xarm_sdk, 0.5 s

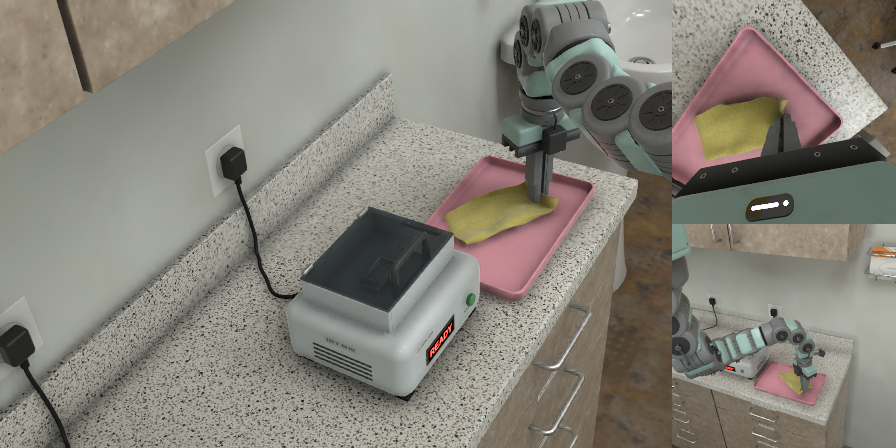R 521 -212 25, 0 0 -100, -55 -83 0, 3. Base. Camera 67 927 928, 48 -63 -62, -83 -54 -9
arm.set_servo_cartesian([520.8, -212.4, 25.1, -179.8, 0.0, -33.5])
arm.set_gripper_position(27)
base.move(0.0, 0.0, 0.0)

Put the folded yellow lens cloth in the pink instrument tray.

arm.set_servo_cartesian([521.3, -214.1, 26.0, -179.8, 0.0, -33.5])
arm.set_gripper_position(235)
base.move(0.1, -0.2, 0.0)
